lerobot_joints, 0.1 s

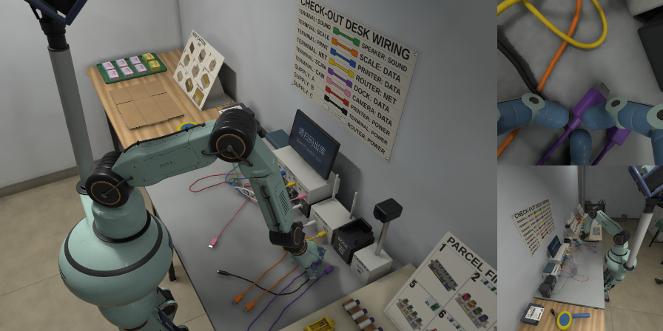R joints 36 54 105 110 21 -83, 503 -280 8, 50 1 -87, 45 -86 25, 14, tips 0 -19 131, 10 6 133, -13 8 133. Torso joints 322. Base. Camera -78 -919 1112, 36 68 -63, 88 -47 0
{"j1.pos": 35.8, "j2.pos": 53.7, "j3.pos": 105.3, "j4.pos": 109.7, "j5.pos": 20.6, "j6.pos": -82.6, "grip.pos": 10, "thumb_x.pos": 0.0, "thumb_y.pos": -18.8, "thumb_z.pos": 131.4, "index_x.pos": 10.4, "index_y.pos": 5.5, "index_z.pos": 133.0, "middle_x.pos": -12.7, "middle_y.pos": 8.0, "middle_z.pos": 133.1, "t1.pos": 321.9, "forward.pos": 0.0, "left.pos": 0.0, "turn_left.pos": 0.0}

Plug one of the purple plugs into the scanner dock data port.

{"j1.pos": 35.7, "j2.pos": 54.4, "j3.pos": 104.8, "j4.pos": 110.3, "j5.pos": 20.5, "j6.pos": -83.2, "grip.pos": 8, "thumb_x.pos": 0.0, "thumb_y.pos": -19.2, "thumb_z.pos": 132.2, "index_x.pos": 6.1, "index_y.pos": 3.4, "index_z.pos": 132.7, "middle_x.pos": -13.1, "middle_y.pos": 7.9, "middle_z.pos": 133.1, "t1.pos": 321.5, "forward.pos": 0.0, "left.pos": 0.0, "turn_left.pos": 0.0}
